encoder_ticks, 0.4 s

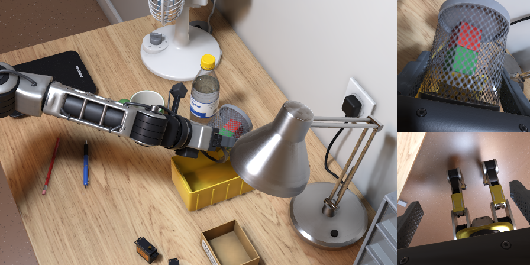R joints 118 7 -69 82 -62 115 -93, 341 13 372, 0 0 -100, 0 -100 0, 110. L joints 63 90 -75 82 43 -42 -81, 460 707 121, 56 60 -58, 83 -33 46, 79. Torso joints 277. Camera 651 -186 1176, -17 64 -75, 95 32 6
3396,2133,1259,2986,1339,3359,986,110,2769,3075,1196,2976,2537,1571,1126,79,277

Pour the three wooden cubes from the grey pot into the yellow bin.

3396,2134,1259,2987,1339,3358,986,110,2730,3087,1165,3045,2295,1568,1282,68,277
